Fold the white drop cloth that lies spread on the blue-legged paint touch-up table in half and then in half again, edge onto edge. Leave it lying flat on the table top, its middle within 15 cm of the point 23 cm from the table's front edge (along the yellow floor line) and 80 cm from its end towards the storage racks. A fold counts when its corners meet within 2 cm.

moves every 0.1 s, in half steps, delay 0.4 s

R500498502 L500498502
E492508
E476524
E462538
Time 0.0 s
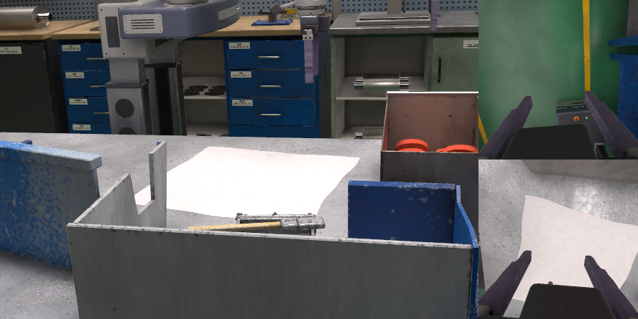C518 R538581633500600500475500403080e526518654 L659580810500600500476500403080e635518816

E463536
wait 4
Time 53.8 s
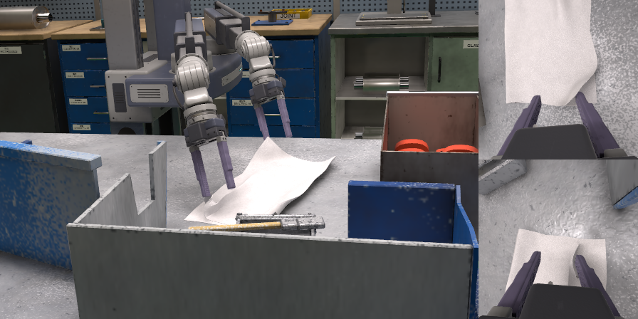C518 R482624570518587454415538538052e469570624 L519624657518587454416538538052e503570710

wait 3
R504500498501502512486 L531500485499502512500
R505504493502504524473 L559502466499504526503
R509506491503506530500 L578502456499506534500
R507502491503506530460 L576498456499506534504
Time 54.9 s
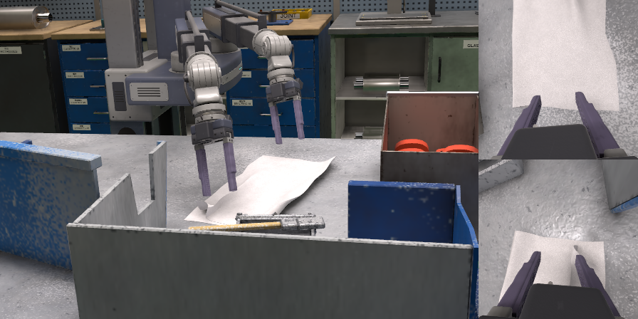C518 R483625568506589455412526540052e476569622 L528624651505589454412526540052e518569705

R502490498502504516500 L536488480500504516500
hold
hold
hold
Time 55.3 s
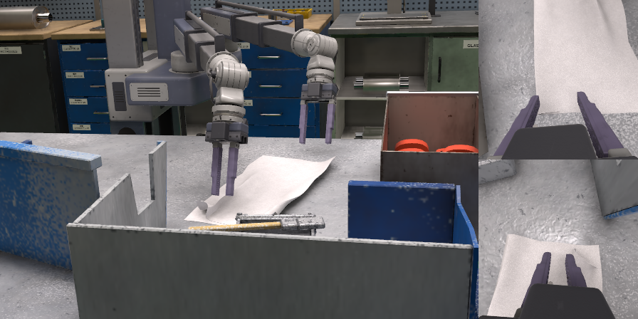C518 R484625567486589457410507544017e488569619 L542623642483587453410506544057e543569696

hold
hold
hold
hold
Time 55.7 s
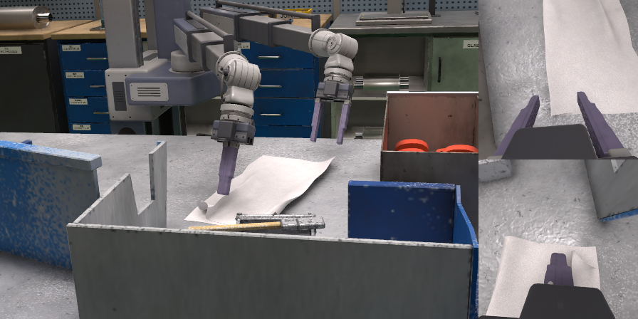C518 R484624566479588458411500545000e492569617 L547622640476585453411500545057e551569692

hold
R498500500 L500502500
R498514500e498518498 L500514500e500518498
R500530502e498534498 L500530500e500534498
R502540502e500544498 L500540502e500544500
R500536502e500540500 L500536502e500540500
R500520502e500526498 L500522502e500526500
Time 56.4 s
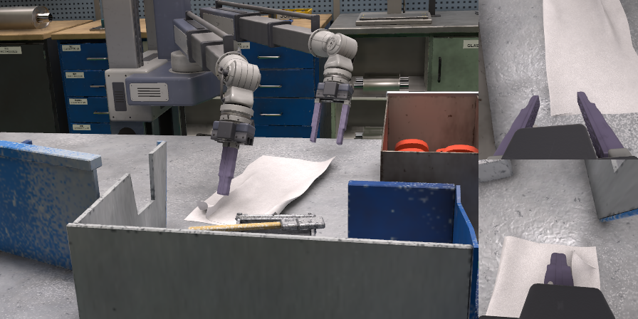C518 R484625566479588458411500545000e492569617 L547623640476585453411500545057e551569692

hold
L500496502
hold
hold
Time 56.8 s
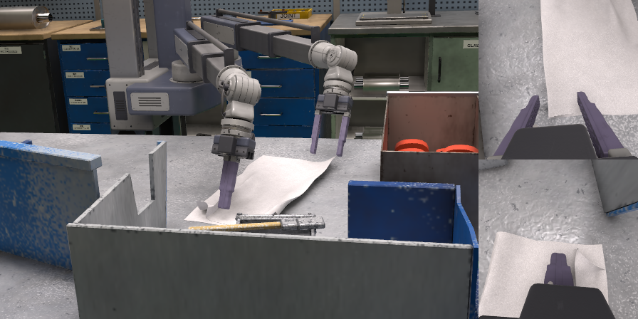C518 R484633566479588458411500545000e492576617 L546631640476585453411500545057e551576692

R498496500
R486498503502500500500
R473500507504500498500
R465502510506500497500
R465502510506500497500
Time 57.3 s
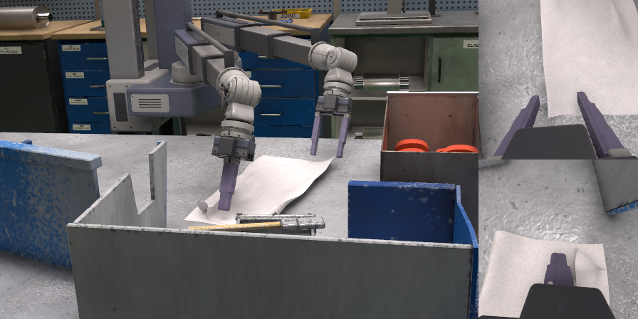C518 R484633566479588458411500545000e492577617 L546631640476585453411500545057e551577692

R465502508506500497500
R464502506506500495500
R464504506508500495500
R464502504508500497500
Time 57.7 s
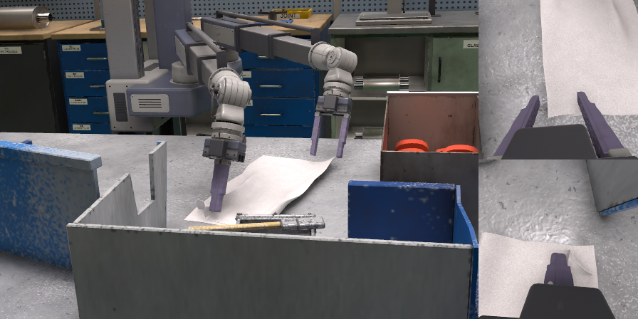C518 R479634567480590461411500545000e488577617 L546631640476585453411500545057e551577692

R462502504506500497500
R464498504502500498510
R470490505494500503507
R479482506487500507511
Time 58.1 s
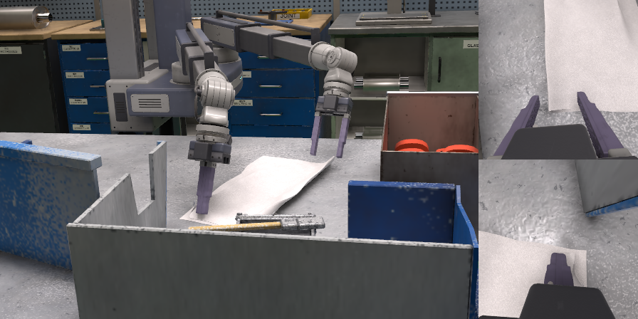C518 R471636568483592465411500545000e480577616 L546631640476585453411500545057e551577692

R489474507481500510500
R493470507477500512511
R496466504477500512500
R498466504477500512500
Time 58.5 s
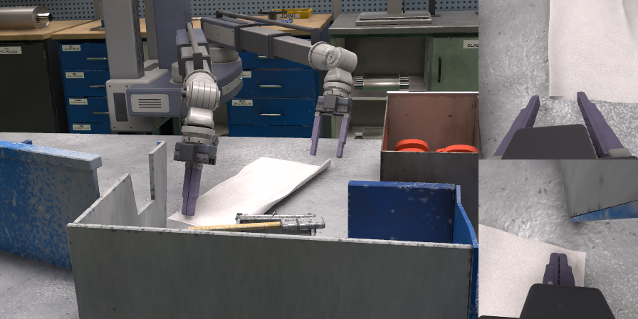C518 R465635568482592464411500545005e474577615 L546631640476585453411500545057e551577692

R500474502485500508500
R500486502
hold
hold
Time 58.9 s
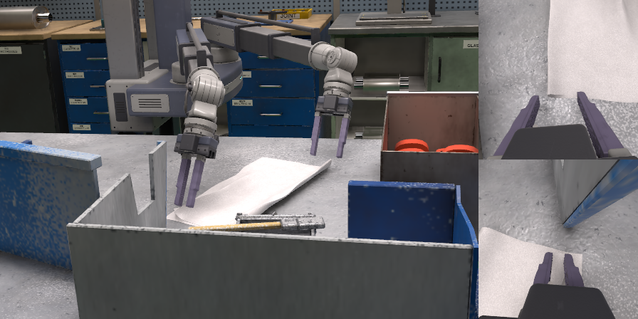C518 R463630569475584451411500545017e475577624 L546631640476585453411500545057e551577692

R524488483497506506505 L497496492500504500493
R551480465493510513508 L494496484500508502486
R570482453495512513500 L494496477498510502500
R569488451497512506512 L494496477498510500479
R567496451500512498500 L492494477498512500500
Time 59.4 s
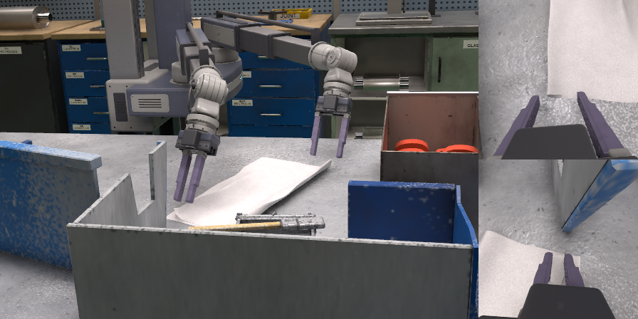C518 R463628569474581447411500545017e477577628 L546631640476585453411500545057e551577692

R566504453503510492500 L492494479498512500483
R560512458507508487500 L496494480498510502500
R549514467509506487500 L494496484500508500500
R530508481 L497496492500504500500
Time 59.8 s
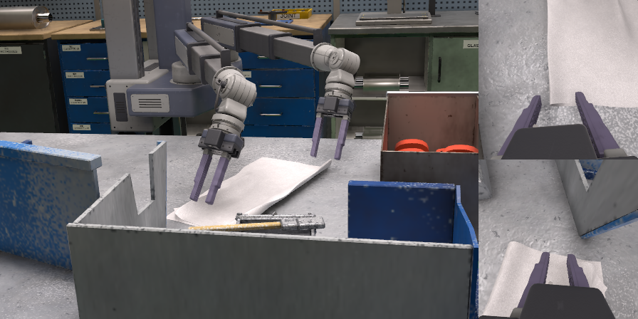C518 R475626561464577447415496552029e492577619 L545631635473585454414500551047e552577687

R512500495502500496500 L498496498
hold
hold
hold
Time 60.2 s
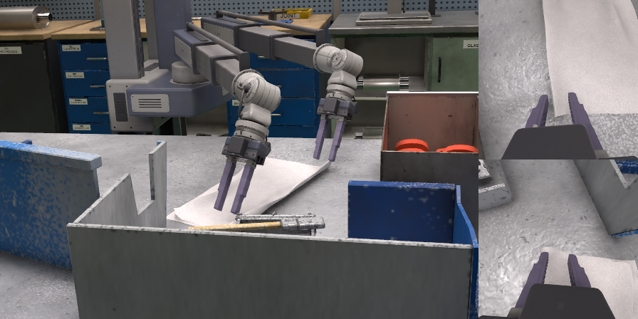C518 R487629552466581452418500557029e501577607 L544631631469584456418500557030e553577682

R502504498506500495511 L500504502506500495500
R504512496513500493500 L500512502511500491500
R501522494519500486500 L498518500517500488500
R500524498522500484500 L500518502519500488500
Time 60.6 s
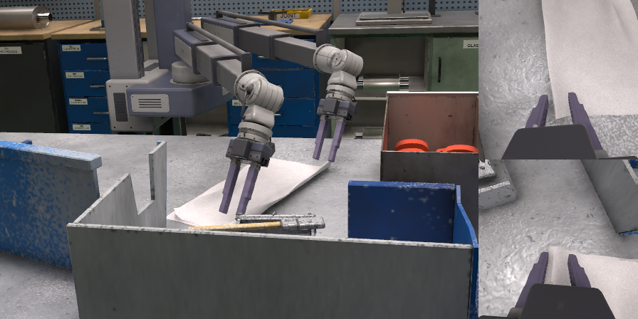C518 R488629551468582453418501557029e502577605 L544631631469584456418500557030e553577682

R498520500521500486500 L498514504515500488500
R502512502515500488500 L501508506511500491500
R502504504507500493500 L498502504
L500498502
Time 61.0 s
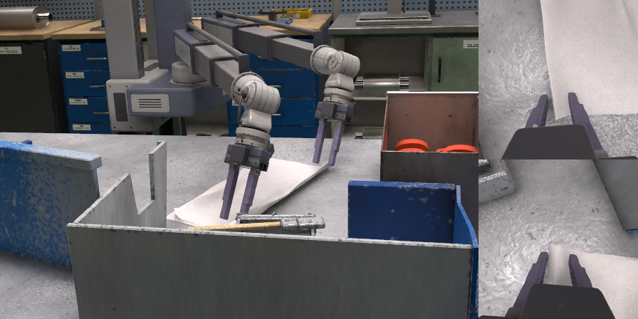C518 R488633550474588461418501557036e500577601 L544634631474589463418500557030e551577678

hold
R498494500500500500460 L500496502500500500470
hold
hold
